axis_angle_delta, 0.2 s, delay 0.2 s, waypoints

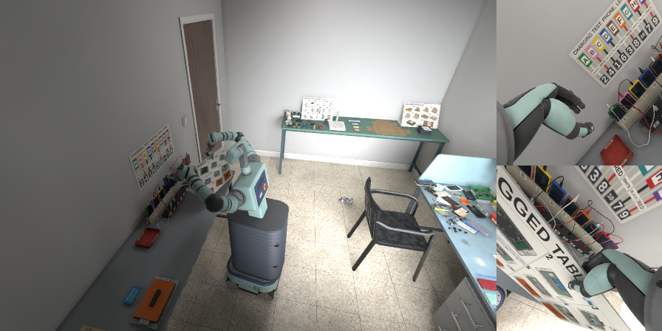R 446 -195 1096, -35 -5 -94, 94 -9 -34, 0, tips 14 32 104, 18 41 105, 4 43 105. L 467 309 1203, 35 -1 -94, -94 0 -35, 28, tips 13 -19 104, 18 -60 105, 4 -60 105. Base. Camera -419 1280 2147, 29 -78 -55, -94 -34 -1

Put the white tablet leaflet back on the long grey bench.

right position: 0.0 -0.2 0.1; rotation: -0.24 -0.05 -0.97 0.5; thumb: 0.6 3.0 -1.7; index: -0.2 -2.1 -1.2; middle: 0.0 -0.8 -0.4
left position: -0.2 -0.2 0.1; rotation: 0.18 -0.98 -0.09 0.5; gripper: 2.9; thumb: 0.0 0.0 0.0; index: 0.0 -0.1 0.0; middle: 0.0 -0.1 0.1
base: -0.1 5.6 8.3
